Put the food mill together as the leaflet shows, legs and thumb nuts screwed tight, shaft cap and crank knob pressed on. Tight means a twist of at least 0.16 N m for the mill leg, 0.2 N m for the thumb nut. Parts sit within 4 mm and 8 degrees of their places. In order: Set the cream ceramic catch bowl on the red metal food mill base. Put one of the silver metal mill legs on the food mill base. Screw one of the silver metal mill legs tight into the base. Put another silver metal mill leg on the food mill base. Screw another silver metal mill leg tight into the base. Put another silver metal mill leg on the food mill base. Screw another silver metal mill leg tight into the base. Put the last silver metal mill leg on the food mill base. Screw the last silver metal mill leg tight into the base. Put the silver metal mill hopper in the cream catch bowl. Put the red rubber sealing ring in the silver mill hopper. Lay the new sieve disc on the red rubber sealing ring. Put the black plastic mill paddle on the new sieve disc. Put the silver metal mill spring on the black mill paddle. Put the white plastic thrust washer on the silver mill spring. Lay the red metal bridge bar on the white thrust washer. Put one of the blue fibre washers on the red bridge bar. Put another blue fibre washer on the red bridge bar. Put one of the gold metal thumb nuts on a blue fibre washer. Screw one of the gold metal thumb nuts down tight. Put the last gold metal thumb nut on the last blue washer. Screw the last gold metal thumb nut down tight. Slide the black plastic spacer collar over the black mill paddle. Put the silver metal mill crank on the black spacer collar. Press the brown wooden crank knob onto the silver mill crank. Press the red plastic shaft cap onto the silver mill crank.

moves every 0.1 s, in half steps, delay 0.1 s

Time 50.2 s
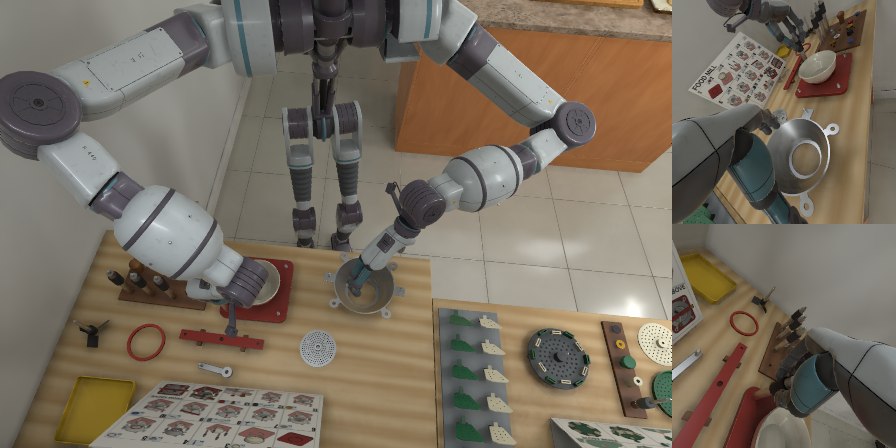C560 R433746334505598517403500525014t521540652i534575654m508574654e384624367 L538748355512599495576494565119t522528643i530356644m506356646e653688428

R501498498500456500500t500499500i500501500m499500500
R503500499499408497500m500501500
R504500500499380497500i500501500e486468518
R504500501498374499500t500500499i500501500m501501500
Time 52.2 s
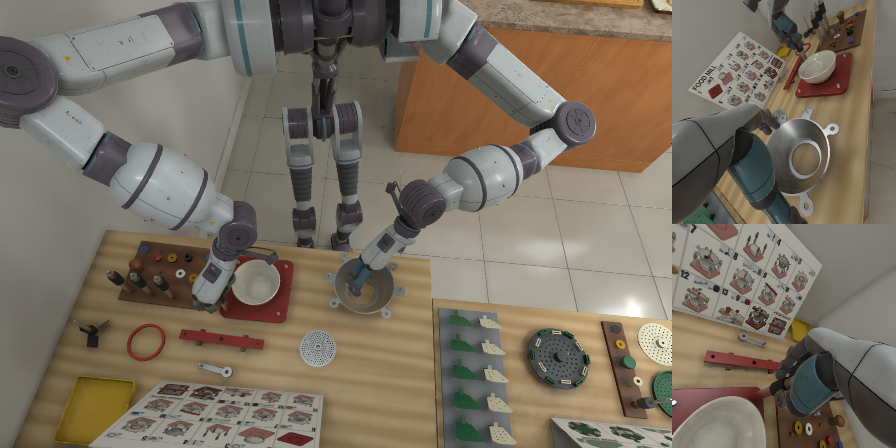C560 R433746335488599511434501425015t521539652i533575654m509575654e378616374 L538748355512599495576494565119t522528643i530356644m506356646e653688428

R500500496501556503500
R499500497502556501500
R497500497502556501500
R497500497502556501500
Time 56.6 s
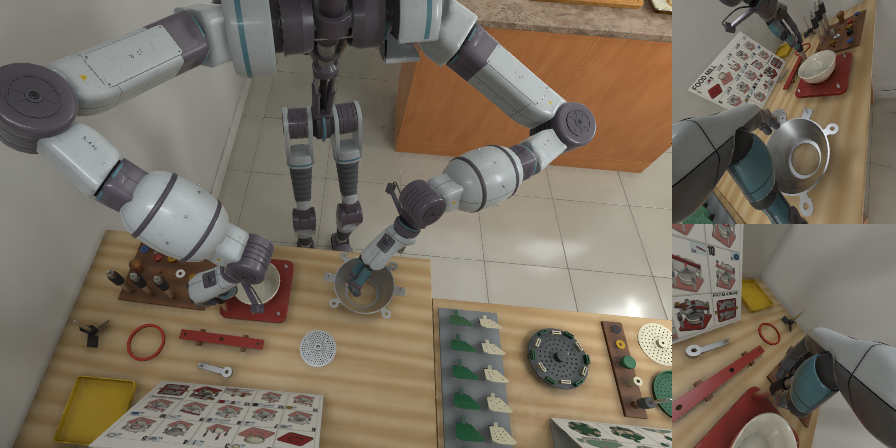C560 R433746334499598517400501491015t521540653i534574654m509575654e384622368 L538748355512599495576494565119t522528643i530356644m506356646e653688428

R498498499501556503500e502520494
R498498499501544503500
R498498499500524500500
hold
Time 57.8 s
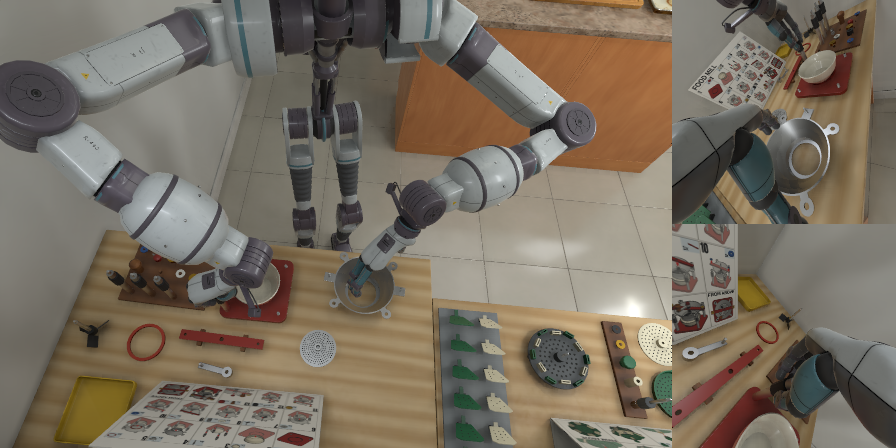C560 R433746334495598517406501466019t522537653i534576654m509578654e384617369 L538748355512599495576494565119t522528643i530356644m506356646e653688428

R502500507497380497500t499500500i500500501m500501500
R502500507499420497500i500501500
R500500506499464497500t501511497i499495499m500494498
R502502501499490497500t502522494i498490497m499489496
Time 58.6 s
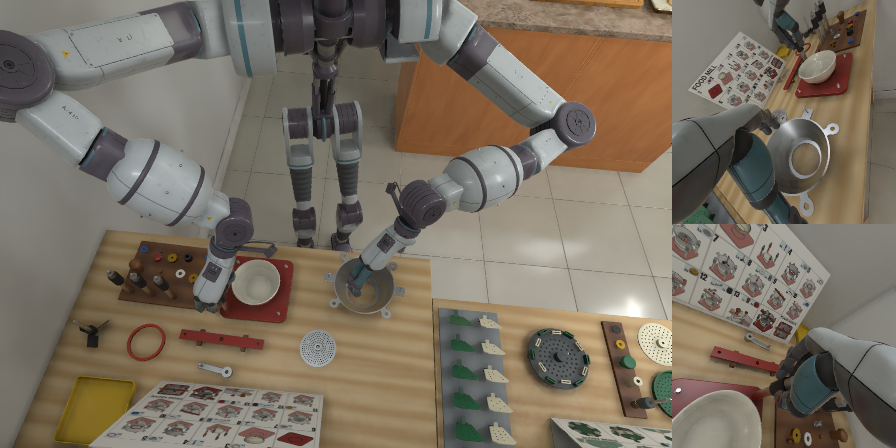C560 R433746335486599509450501413015t521539652i533576654m508575653e375613377 L538748355512599495576494565119t522528643i530356644m506356646e653688428

R499500497500502500500t503523492i499489496m500492496
R499500497500508500500t503524492i499488496m500491496
R500500496500516500500t503526491i498487496m499490496
R500500496499524502500
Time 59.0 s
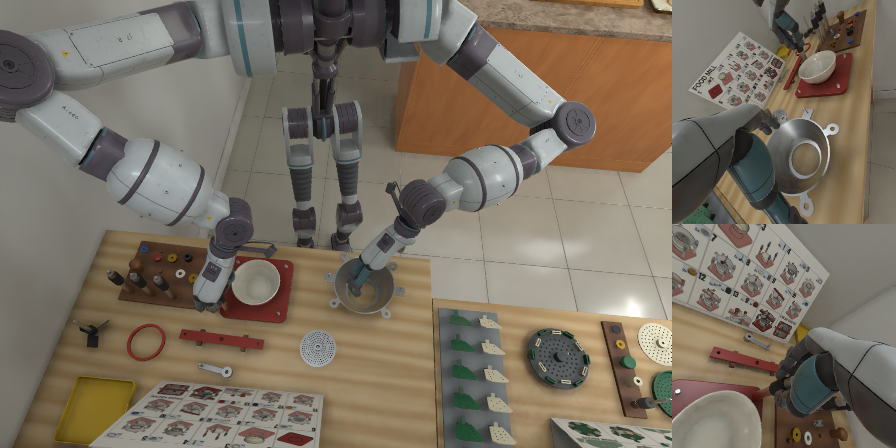C560 R433746335486599509447501415015t521539652i534575654m509575653e376614377 L538748355512599495576494565119t522528643i530356644m506356646e653688428

R500500496501536503500t504526491i498488496
R499500497502546501500
R498500495502554501500
R498500495502556501500
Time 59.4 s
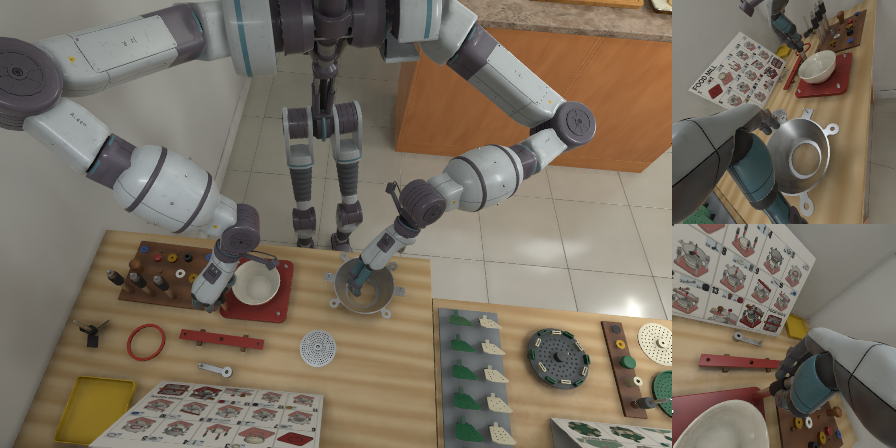C560 R433746335489599513427501431015t520539652i534575654m508574653e380615373 L538748355512599495576494565119t522528643i530356644m506356646e653688428

R498500495501556503500
R499500497501556503500
R497500497501556503500e515520484
R497500497502556501500
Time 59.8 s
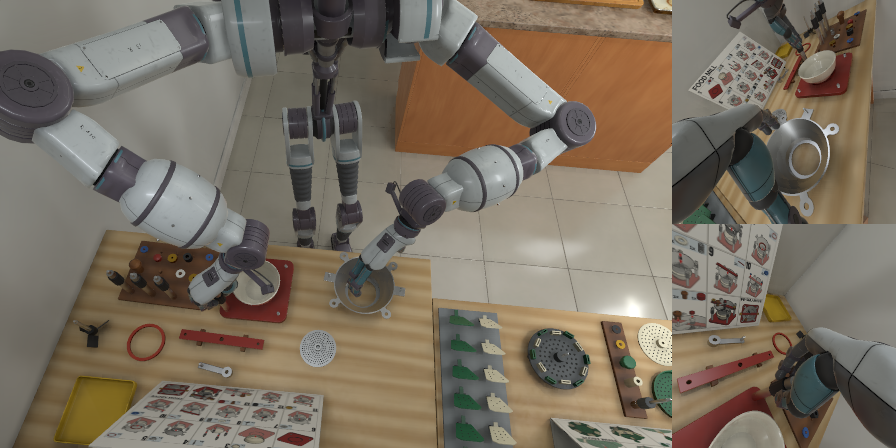C560 R433746334494599516407501464014t520539652i534575654m508574653e384618369 L538748355512599495576494565119t522528643i530356644m506356646e653688428

R497500497500556500500
R499500497500556500500
R499500497501556503500
R499500497502556501500
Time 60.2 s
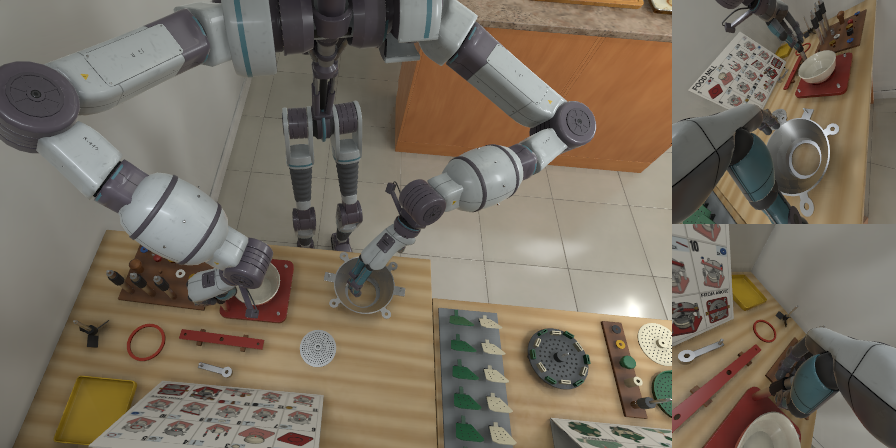C560 R433746334501599517400501501014t520539652i534575654m508574653e385621367 L538748355512599495576494565119t522528643i530356644m506356646e653688428

R499500497502544501500
Rt506525491
hold
R501498498500502500500e495506502
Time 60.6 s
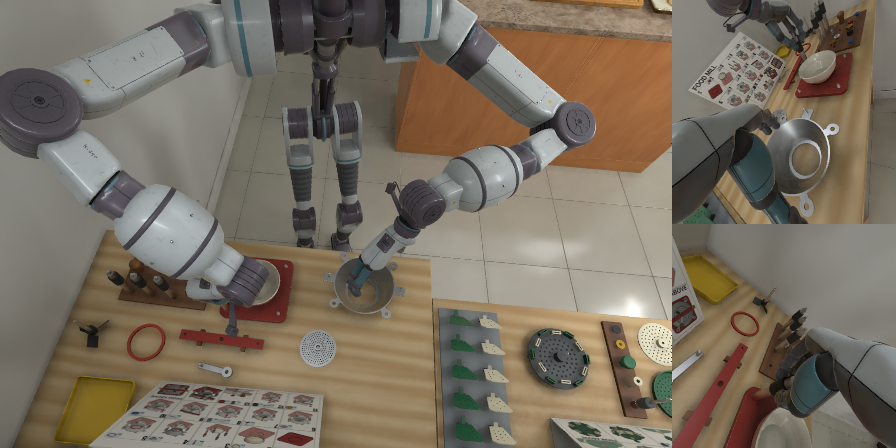C560 R433746334505598517403500525014t520540652i534575654m508575654e385623367 L538748355512599495576494565119t522528643i530356644m506356646e653688428

hold
R499500497
Rt505519494i498490497m500492497
R499500497500502500500t502507498i499497499m500497499
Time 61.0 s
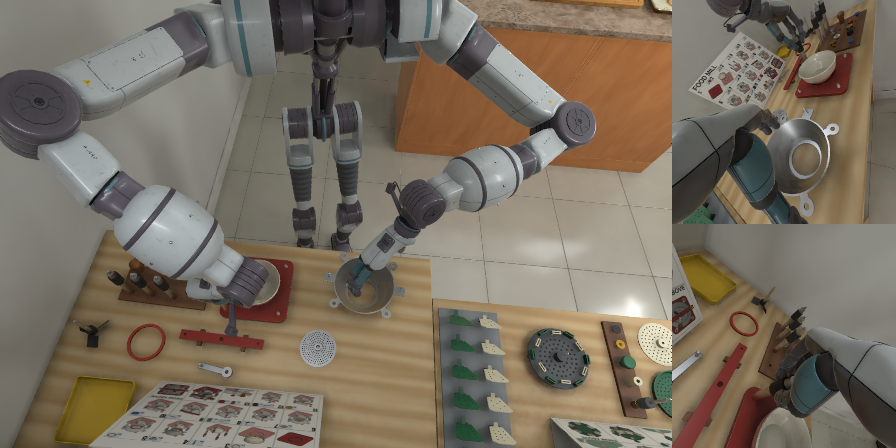C560 R433746334505598517403500526015t520540652i534575654m508575654e385624367 L538748355512599495576494565119t522528643i530356644m506356646e653688428

R501500498500496500500t500499500i500501500m500501500
R501500498501456498500
R503500499501408498500i500501500m500501500
R504500501499380497500t501500500i500501500m500501500e486468518
R505500504498374499500t500499500i500503500m500502500
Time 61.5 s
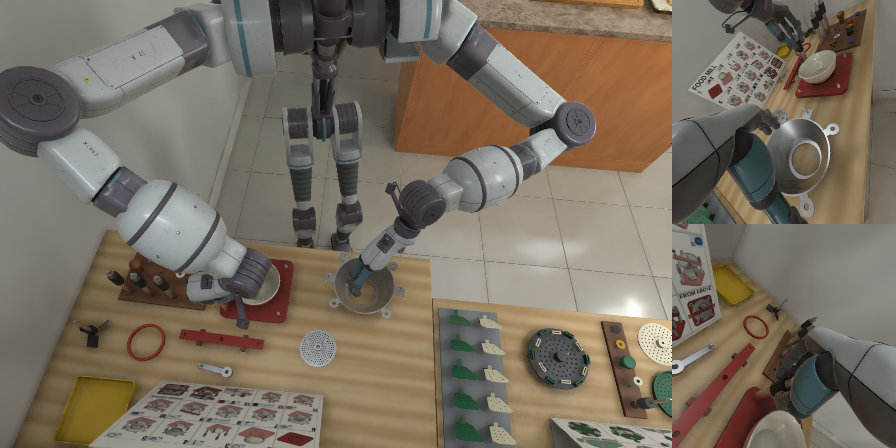C560 R433746334498598518401501486019t520537653i534577654m508577654e384619368 L538748355512599496576494565119t522528643i530356644m506356646e653688428

R502500505497374497500t500498500
R502500505497382497500t501499500i500499500m501501500
R500500506497420497500i500496500m501501500
R500500504498462499500
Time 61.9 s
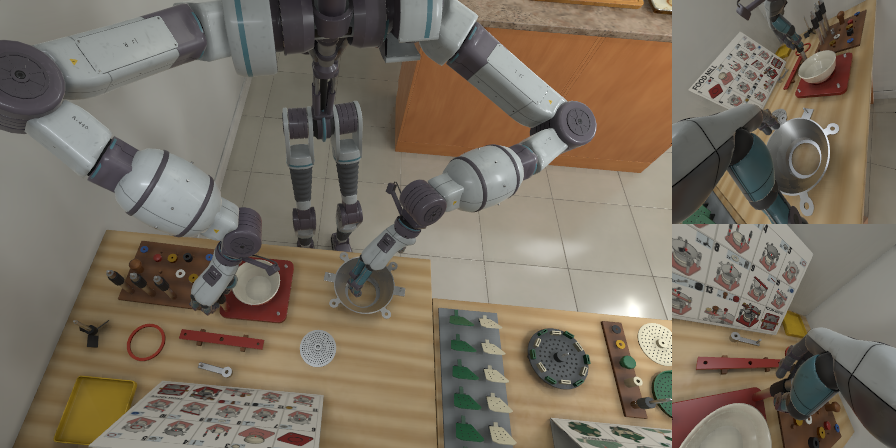C560 R433746334486598511444501417023t521535653i534578654m508579654e376614377 L538748355512599495576494565119t522528643i530356644m506356646e653688428

R500500500i500501500
Rt501511498i499497499m500495499
Rt502519495i498492497m500491497
Rt502517496i499493498
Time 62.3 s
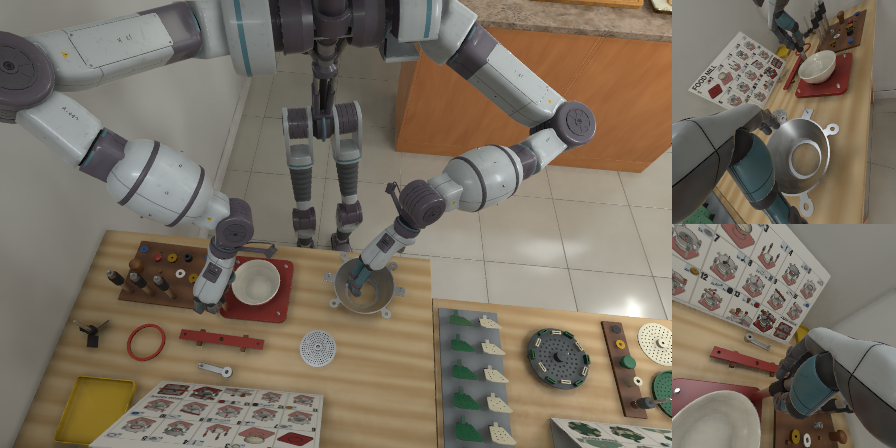C560 R433746334485598509451500413018t521537653i534576654m509577654e375614377 L538748355512599496576494565119t522528643i530356644m506356646e653688428

Rt502518495i499493498
R498500499500502500500t502520494i499492498m499492497
R498500499500508500500t502523492i498490497m499491496
R499500497500516500500t503525491i498489496m499490496
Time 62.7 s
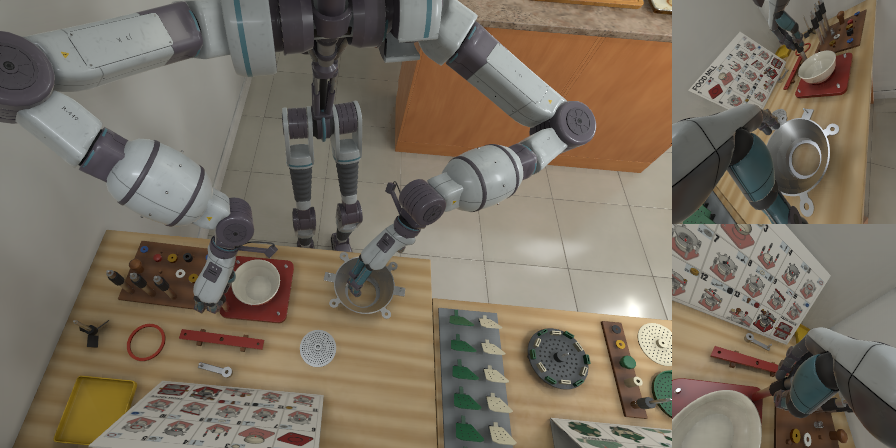C560 R433746335485598509450500413015t522539653i534575654m509576653e375614377 L538748355512599495576494565119t522528643i530356644m506356646e653688428

R497500497500526500500
R497500497500536500500t503527491i498487496m500488496
R497500497500546500500
R497500497501554503500
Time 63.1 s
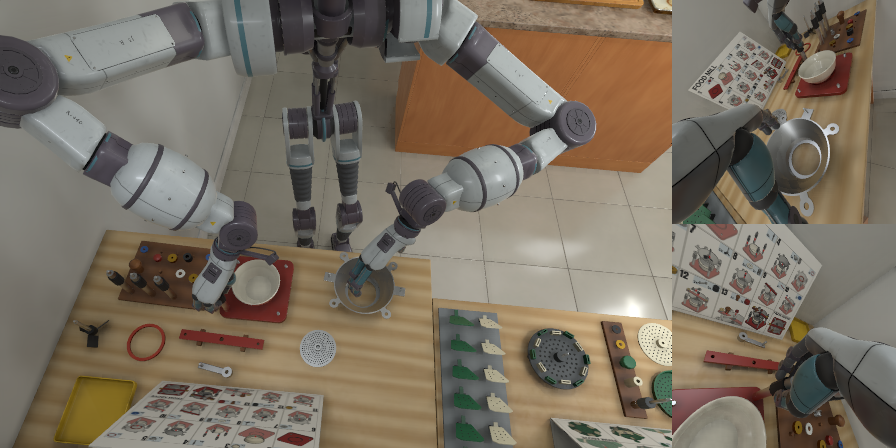C560 R433746335488599511434500425015t521539653i534574654m509575654e378616374 L538748355512599495576494565119t522528643i530356644m506356646e653688428

R497500497501556503500
R497500497501556503500
R497500497502556501500
R497500497502556501500
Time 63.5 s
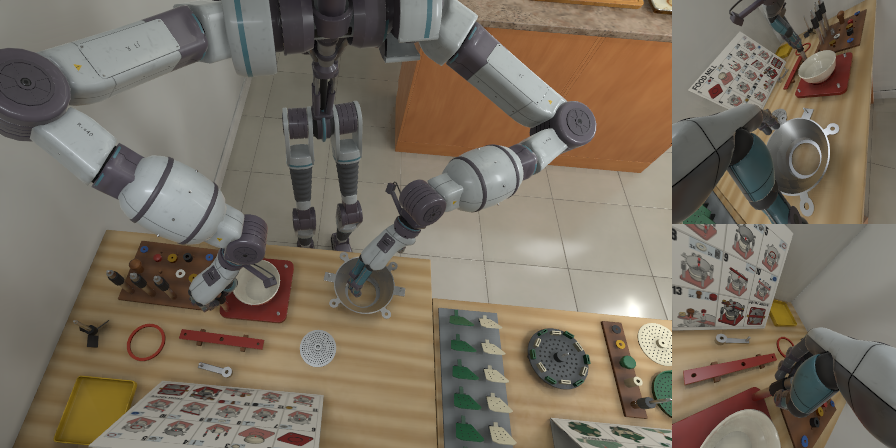C560 R433746334493599515411500454015t521539653i534574654m509575654e383618370 L538748355512599495576494565119t522528643i530356644m506356646e653688428

R497500497502556501500
R499500497502556501500
R499500497501556503500e506520490
R498500499501556503500
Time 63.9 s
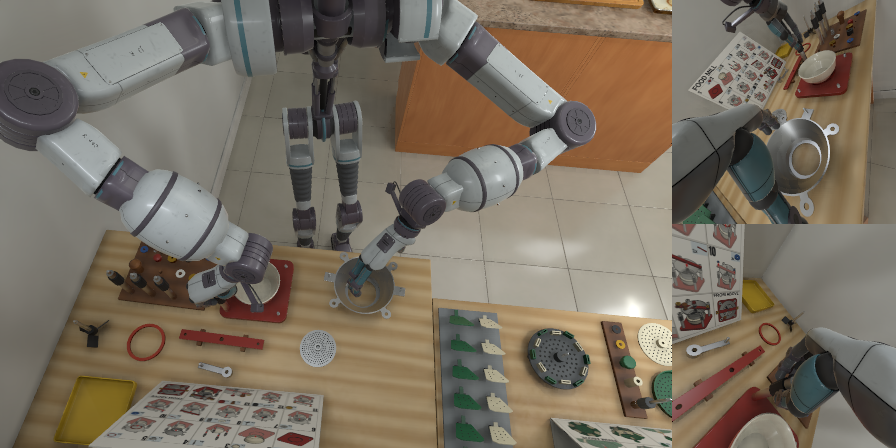C560 R433746334499598517400501491015t521539653i534574654m509575654e385621368 L538748355512599495576494565119t522528643i530356644m506356646e653688428

R498500499502558501500
R498500499500546500500
R499500497500524500500
R501500498
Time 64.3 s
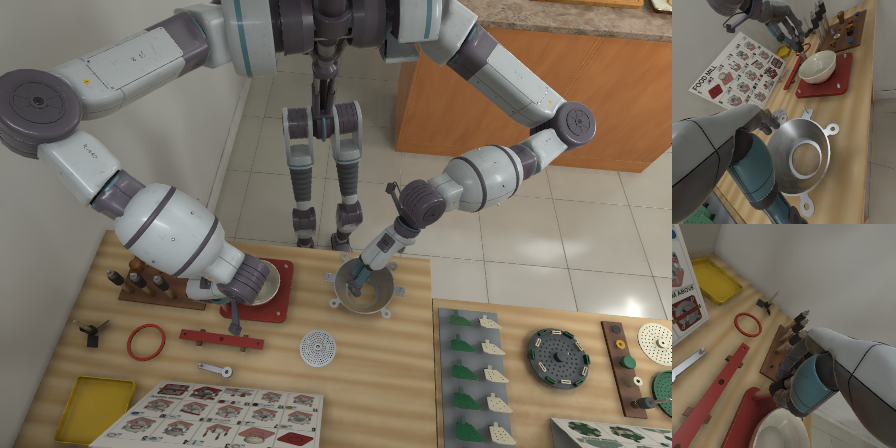C560 R433746334504599517403500524014t521539653i534574654m509575654e385623367 L538748355512599495576494565119t522528643i530356644m506356646e653688428

Rt504524491i497489496m499489495
Rt504527490i497488495m499488494
Rt503519494i498491497m499492496
R500500500500502500500t501506498i500497499m500497499
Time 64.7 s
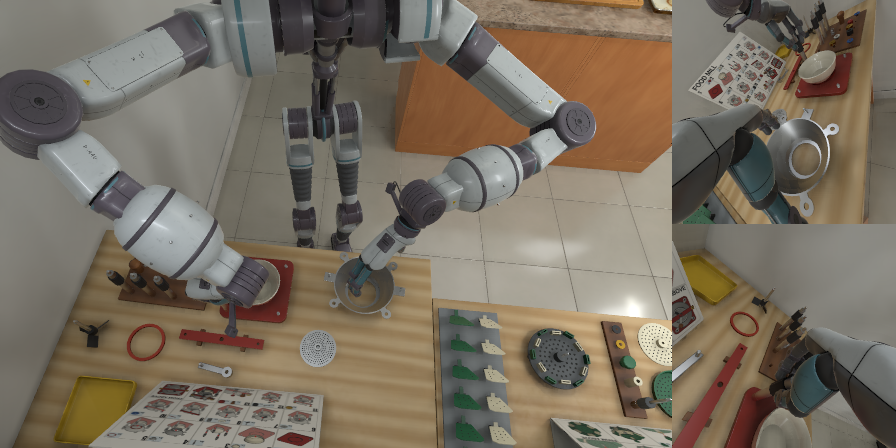C560 R433746334505598517403500525015t521540653i534575654m509575654e385623367 L538748355512599495576494565119t522528643i530356644m506356646e653688428

R500500500500496500500t500499500i501500500m501500500
R501500498501456498500
R503500499501408498500t500499500i500501500m500501500e495478509
R504500501499380497500m500501500
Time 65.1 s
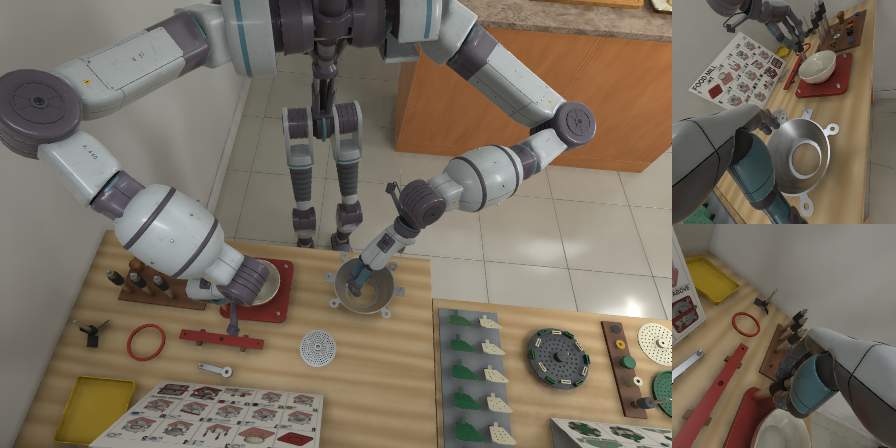C560 R433746334502598518400501507018t521537653i535575654m510577654e385621368 L538748355512599495576494565119t522528643i530356644m506356646e653688428

R503502503498374499500t500498500i500503500m500503500
R502500505496374499500t500497500i500504500m500504500
R502500507497382497500t501500500i499499500m499500500
R502500507497420497500t501506499i499498500m499497499
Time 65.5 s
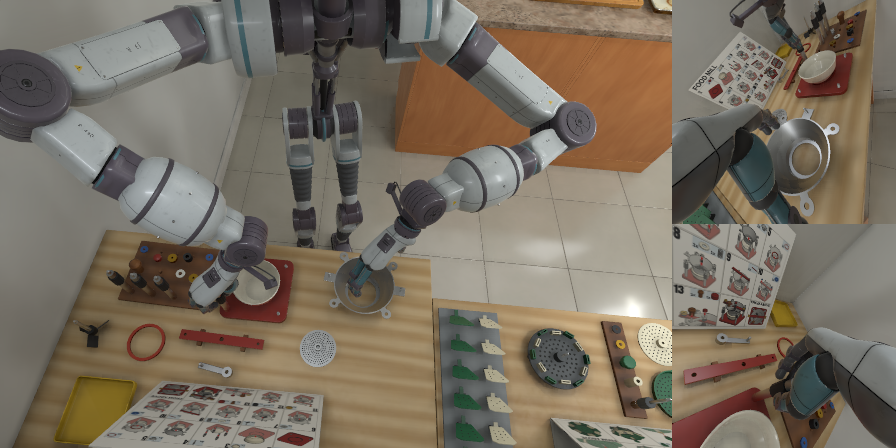C560 R433746334487598513430500428025t521534653i534579654m510580654e377615375 L538748355512599495576494565119t522528643i530356644m506356646e653688428

R500500504499464497500t502517496i498492498m499491497
Rt502526492i498489496m499488495
R501500498500498500500t502527491i498486495m499489495
R499500497t502524492i498487496m500491497
